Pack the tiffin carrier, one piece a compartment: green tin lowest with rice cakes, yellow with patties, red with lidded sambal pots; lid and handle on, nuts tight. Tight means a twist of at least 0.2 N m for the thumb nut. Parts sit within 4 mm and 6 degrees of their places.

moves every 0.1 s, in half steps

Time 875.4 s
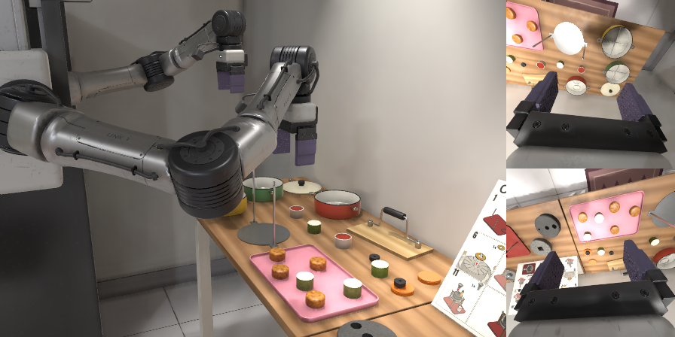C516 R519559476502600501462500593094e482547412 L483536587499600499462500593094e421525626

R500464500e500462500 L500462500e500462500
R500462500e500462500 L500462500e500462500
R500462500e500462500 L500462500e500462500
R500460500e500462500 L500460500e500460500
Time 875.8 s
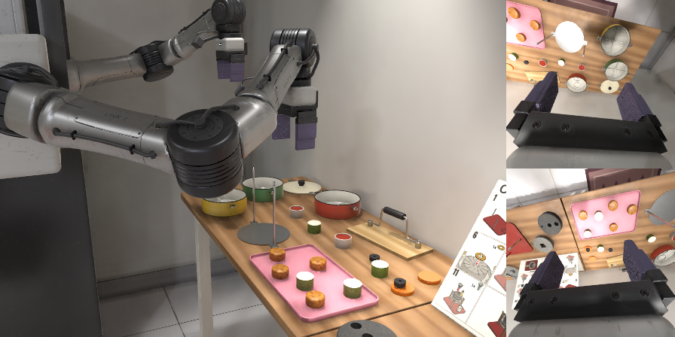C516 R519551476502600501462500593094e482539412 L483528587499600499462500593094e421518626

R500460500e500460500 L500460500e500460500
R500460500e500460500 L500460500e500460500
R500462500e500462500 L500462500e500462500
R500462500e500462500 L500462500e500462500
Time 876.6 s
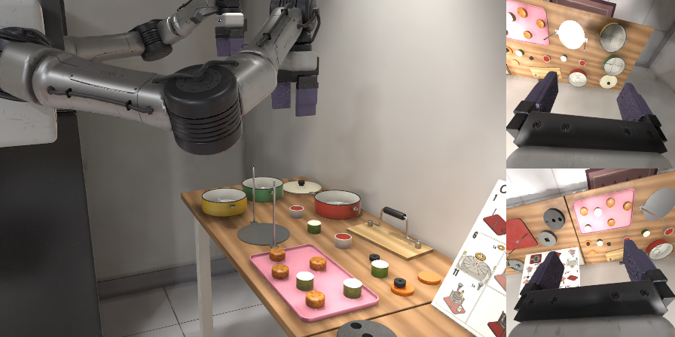C516 R519535476502600501462500593094e482523412 L483512587499600499462500593094e421502626

R500464500e500464500 L500462500e500464500
R500464500e500464500 L500464500e500464500
R500466500e500464500 L500466500e500466500
R500464500e500464500 L500464500e500464500
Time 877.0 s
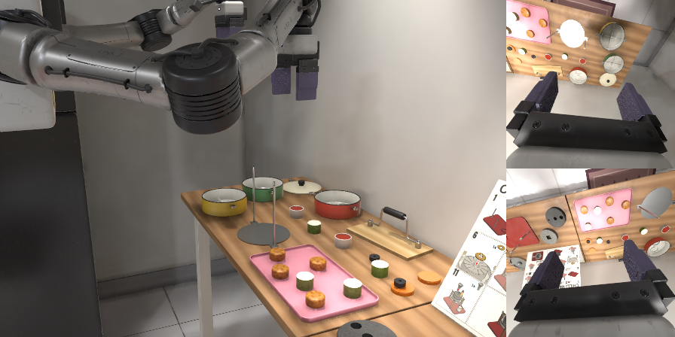C516 R519528476502600501462500593094e482515412 L483505587499600499462500593094e421494626

R500464500e500464500 L500464500e500464500
R500462500e500464500 L500462500e500462500
R500466500e500464500 L500466500e500464500
R500464500e500464500 L500464500e500464500
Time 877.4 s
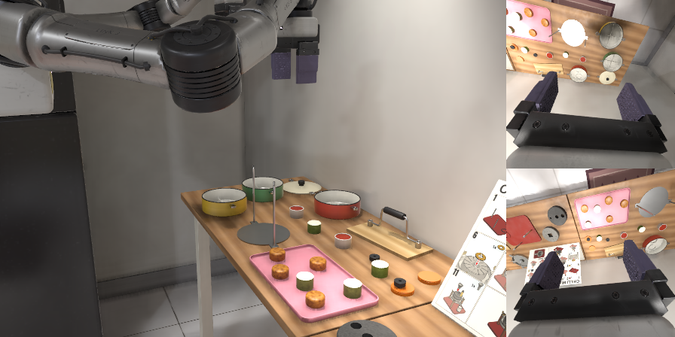C516 R519520476502600501462500593094e482508412 L483497587499600499462500593094e421487626

R500466500e500466500 L500466500e500466500
R500464500e500466500 L500464500e500466500
R500464500e500464500 L500464500e500464500
R500464500e500462500 L500464500e500464500
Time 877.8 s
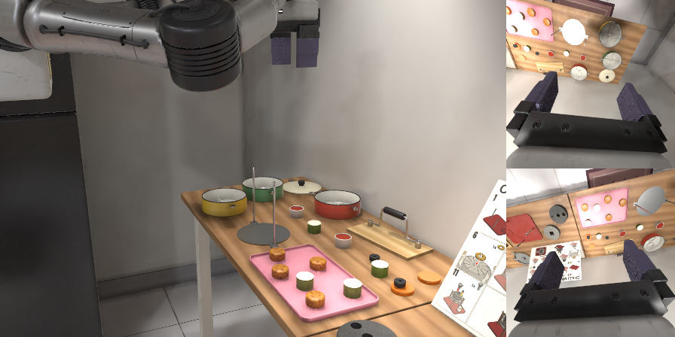C516 R519513476502600501462500593094e482501412 L483490587499600499462500593094e421480626

R500464500e500462500 L500464500e500464500
R500462500e500464500 L500462500e500462500
R500464500e500464500 L500464500e500462500
R500464500e500464500 L500464500e500464500
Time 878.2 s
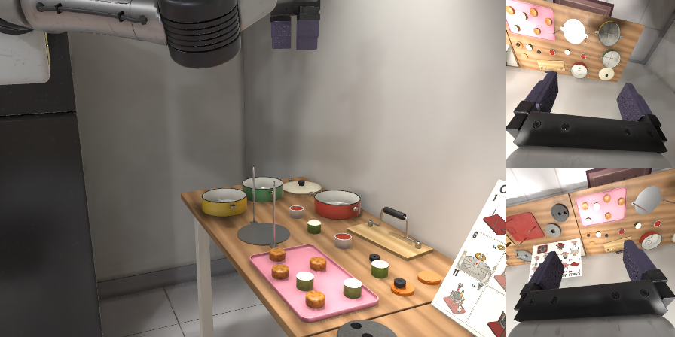C516 R519505476502600501462500593094e482493412 L483483587499600499462500593094e421472626

R500464498e500464500 L500464500e500466500
R500464500e500464500 L500464500e500464500
R500464500e500464500 L500464500e500464500
R500466500e500464500 L500466500e500464500
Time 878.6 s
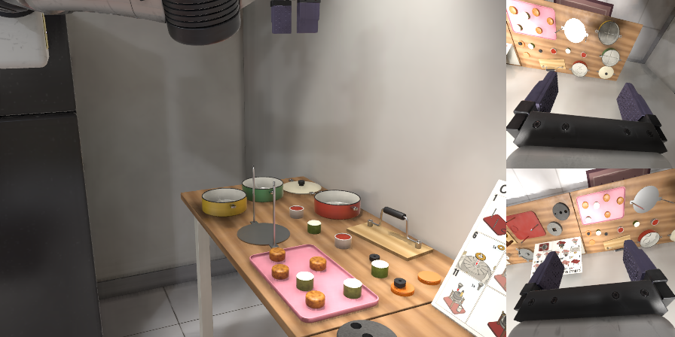C516 R519498476502600501462500593094e482486412 L483475587499600499462500593094e421465626

R500464500e500464500 L500464500e500464500
R500464500e500464500 L500464500e500464500
R500466500e500466500 L500464500e500466500
R500470500e498468500 L500470500e500468502
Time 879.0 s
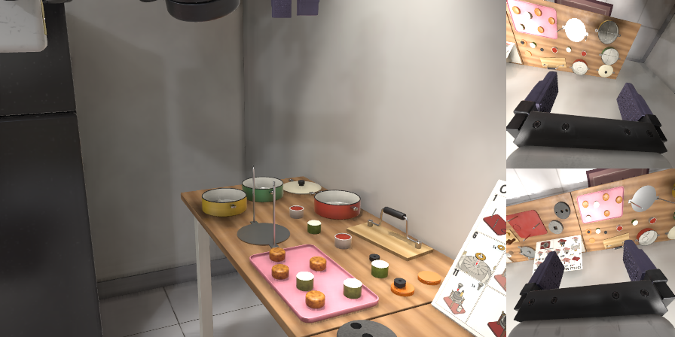C516 R519491476502600501462500593094e482478412 L483468587499600499462500593094e421457626

R500478500e498470498 L500478500e500472504
R500484500e498478498 L500486500e500480502
L500494500
hold
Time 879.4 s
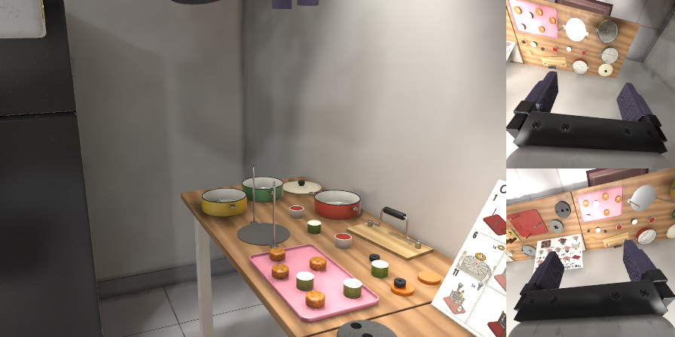C516 R519488476502600501462500593094e481474412 L483465587499600499462500593094e421453627

hold
hold
hold
R498500500500498500500 L498502500
R482512500500488500500e494494485 L487520492e486494513
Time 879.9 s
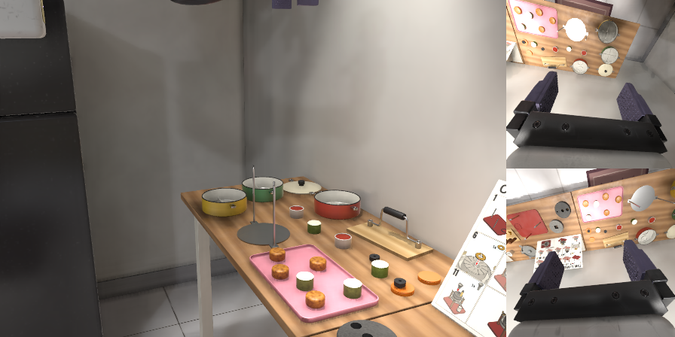C516 R519488476502600501462500593094e481474412 L483465587499600499462500593094e421453627

R466528500500476498500e487490470 L472542483e473488525
R454540501500466498500e482486462 L451564472e460484534
R449546502502462498500e482482462 L438580463e458484535
R447546502502460498500e482484464 L432590460e464496530
